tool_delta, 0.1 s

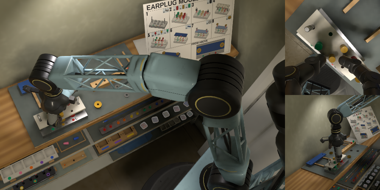R -171 1018 497, 2 100 6, 23 -6 97, 24, tips 0 -25 176, 30 124 157, 0 23 178, -30 124 157. Camera 1108, 11 86 50, 99 -12 0

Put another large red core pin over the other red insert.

R499502484500500500499t500500500i500500500m500501500r500500500
